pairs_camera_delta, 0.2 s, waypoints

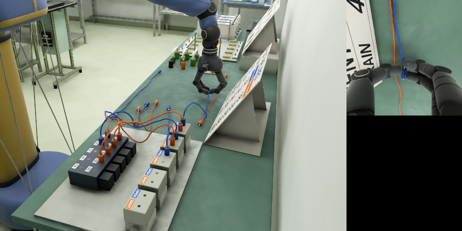R 160 -102 1388, 3 88 48, -90 -18 39, 4, tips 0 -16 158, 15 7 160, -15 14 160. Camera 622, 2 -87 -49

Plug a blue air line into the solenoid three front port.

position x=-5 y=-9 z=-13 rotation rx=+0.0 ry=+1.1 rz=-1.9 grip=-4 thumb thumb_x=+0 thumb_y=+3 thumb_z=-1 index index_x=+0 index_y=-3 index_z=-2 middle middle_x=+0 middle_y=-3 middle_z=-1
